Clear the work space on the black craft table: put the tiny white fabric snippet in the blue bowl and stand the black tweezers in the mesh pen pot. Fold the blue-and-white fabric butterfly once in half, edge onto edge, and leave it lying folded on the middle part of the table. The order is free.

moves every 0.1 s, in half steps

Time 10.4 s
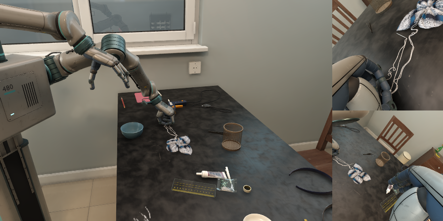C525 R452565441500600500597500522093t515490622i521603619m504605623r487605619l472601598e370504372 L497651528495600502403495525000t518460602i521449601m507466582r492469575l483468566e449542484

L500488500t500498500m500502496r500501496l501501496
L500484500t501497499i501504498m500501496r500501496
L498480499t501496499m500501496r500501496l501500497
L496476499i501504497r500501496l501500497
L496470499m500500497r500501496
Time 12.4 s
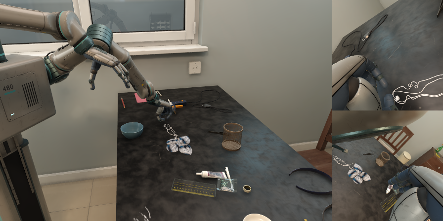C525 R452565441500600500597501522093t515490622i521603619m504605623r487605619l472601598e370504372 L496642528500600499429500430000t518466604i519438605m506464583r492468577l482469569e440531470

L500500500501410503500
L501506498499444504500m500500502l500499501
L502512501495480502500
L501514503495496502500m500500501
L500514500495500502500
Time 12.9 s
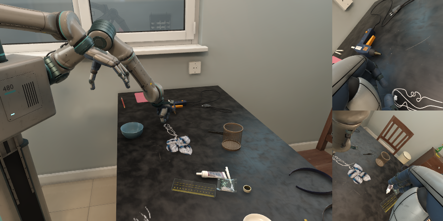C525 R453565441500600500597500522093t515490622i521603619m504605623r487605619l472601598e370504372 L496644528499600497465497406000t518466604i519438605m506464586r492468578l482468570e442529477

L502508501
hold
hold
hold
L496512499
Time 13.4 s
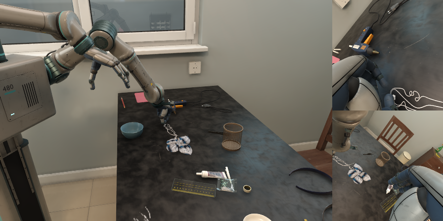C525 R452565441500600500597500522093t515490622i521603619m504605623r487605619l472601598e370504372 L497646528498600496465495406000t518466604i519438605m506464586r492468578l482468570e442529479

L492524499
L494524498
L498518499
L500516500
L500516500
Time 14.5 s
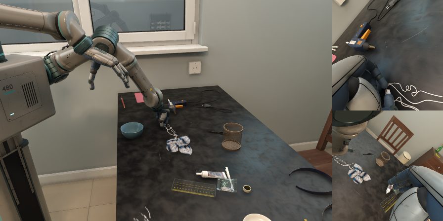C525 R452565441500600500597500522093t515490622i521603619m504605623r487605619l472601598e370504372 L496651528499600496465496406000t517466604i519440602m506464586r492468578l482468570e444534476

Li500503501
L500512500t500497501i500503501
L500512500t500498501i500503501
Li500503501
Lt500503501i500503500
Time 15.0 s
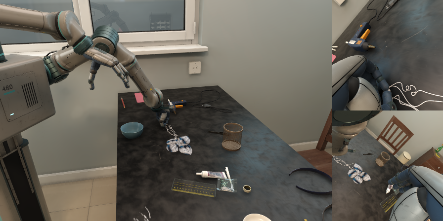C525 R452565441500600500597500522093t515490622i521603619m504605623r487605619l472601598e370504372 L496651528499600496465496406000t517460603i520446602m506464586r492468578l482468570e444534476

L500512500499500502500i500503500
Li500503500
Li500503500
Lt501500501i500500501
Lt501497500i501502499m500501497r500501497l501500498
Lt501495499i501503498m500502496r500501496l502501496
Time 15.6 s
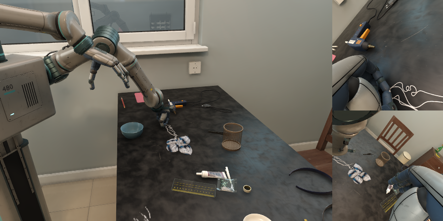C525 R452565441500600500597500522093t515490622i521603619m504605623r487605619l472601598e370504372 L496651528499600495465495406000t517461601i520449601m506464586r492468577l482468570e444534477

Lm500502496r500501496
L500508500t501496500i500504498m500502496r500501496l502501496
Lm500502496r500501496l501501496
Lm500501496r500501496l501501496
Lm500501496r500501496l501501496
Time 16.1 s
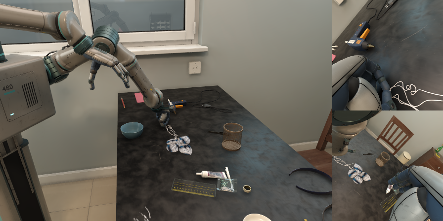C525 R452565441500600500597500522093t515490622i521603619m504605623r487605619l472601598e370504372 L496651528499600495465495406000t517460601i521449601m506467579r492470572l483470563e444534477

Lm500501496r500501496l501500496
Lm500501496r500501496
Lm501501496r500501496
Lm501500496r500500496l500499498
Lr500500496
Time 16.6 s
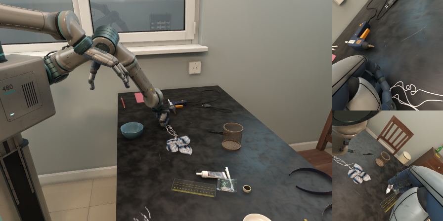C525 R452565441500600500597500522093t515490622i521603619m504605623r487605619l472601598e370504372 L496651528499600496465495406000t517460601i521449601m507468573r492471566l483469558e444534477

Lm500500497
Lm500499498r499500497
hold
L499502502
L502496501
L502492501t501496499
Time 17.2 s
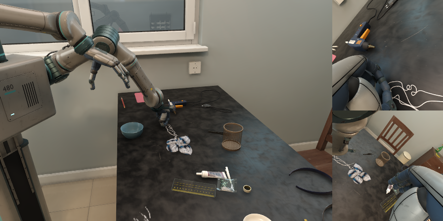C525 R453565441500600500597501522093t515490622i521603619m504605623r487605619l472601598e370504372 L496651528498600495465495406000t518460603i521449601m507467570r492471564l483469557e444534477

L500486500t501495498i501505497
L500480500
L503476499e491476514
L503472499e488472515
L503472499
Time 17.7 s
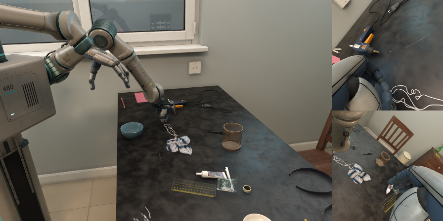C525 R453565441500600500597501522093t515490622i521603619m504605623r487605619l472601598e370504372 L496644528498600495465495406000t517460603i520449602m507467570r492471564l483469557e442529479

L501482498
L501494498
hold
hold
L487476493499500504500
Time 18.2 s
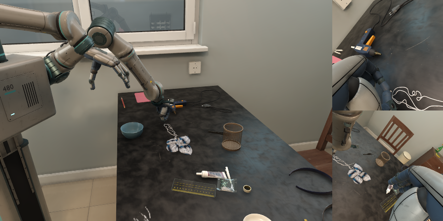C525 R453565441500600500597501522093t515490622i521603619m504605623r487605619l472601598e370504372 L496642527498600495465495406000t517460603i520449602m507467570r492471564l483469557e441527480

L471450485497502508500
L450440474496502511500
L432444463495502515500
L419462454494502517500
L412486449494502517500
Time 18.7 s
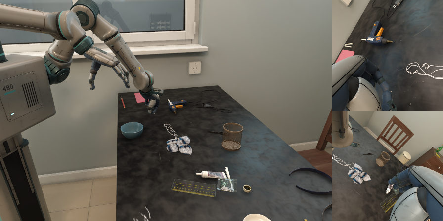C525 R452565441500600500597501522093t515490622i521603619m504605623r487605619l472601598e370504372 L479629518486599491465487407000t517460603i520449602m507467570r492471564l483469557e428511481

L409498446494502517500e457468495
L407502446494502517500e458472498
L415508453495500515500e470482494
L427518459495500513500e484492490
L452534472e507510486
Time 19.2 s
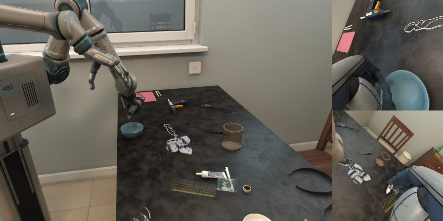C525 R452565441500600500597500522093t515490622i521603619m504605623r487605619l472601598e370504372 L456632504474596487466478409000t517460603i520449602m507467570r492471564l483469557e418505478

L477542487499500504500
L493528495
hold
L500502500
hold
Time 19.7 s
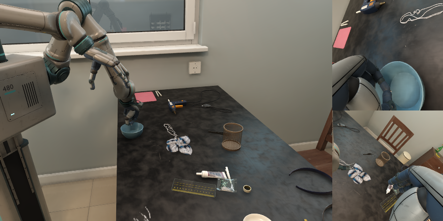C525 R452565441500600500597500522093t515490622i521603619m504605623r487605619l472601598e370504372 L454637503473595486466477409000t517460603i520449602m507467570r492471564l483469557e421508475

L500504500
L503520499
L503540499
L500548500
L500544500
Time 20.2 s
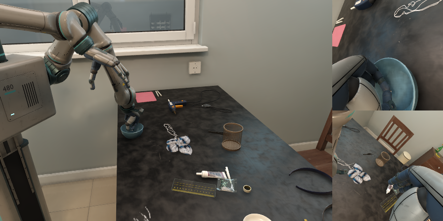C525 R453565441500600500597500522093t515490622i521603619m504605623r487605619l472601598e370504372 L454645503473595487466477409000t517460603i520449602m507467570r492471564l483469557e427514472

L503524499
L500508500
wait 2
Lr500500499
Lt500498499i500500499m499500503r500500502l501500503
Lt500505501i499492502m499499506r500499506l501501507
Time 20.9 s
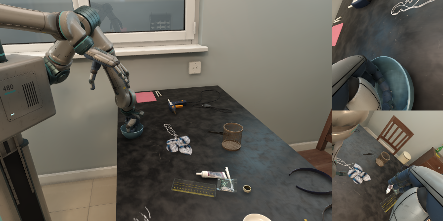C525 R453565441500600500597501522093t515490622i521603619m504605623r487605619l472601598e370504372 L455647503473595487466478409000t517460603i520449602m507467571r492471565l483469557e429517470

Lt500507499i498486503m499499512r500500509l500499509
Lt499509501i498487503m500497512r499498510l499498511
Lt500507502l499498508
Li499494501m500498506r499498504l500499505
Lt500508503i499494501m500499503
